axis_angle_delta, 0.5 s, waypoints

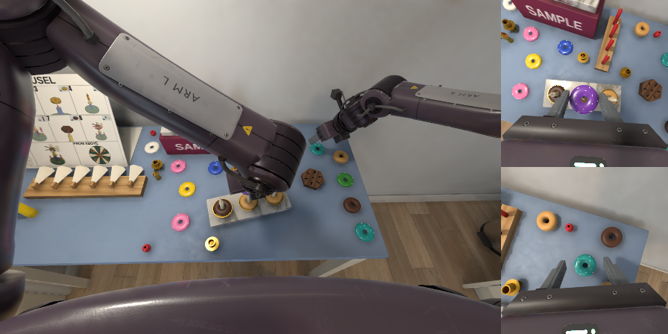R 621 -271 65, 39 16 -91, 38 -93 0, 70. L 404 -9 144, 41 10 -91, 21 -98 -1, 56. Base. Head -2 56. Camera 127 -5 633, 55 -2 -83, -4 -100 0

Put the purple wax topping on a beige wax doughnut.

right position: 0.0 0.0 0.0
left position: 0.0 0.1 -3.3; gripper: 5.4
base: 0.0 0.0 0.0
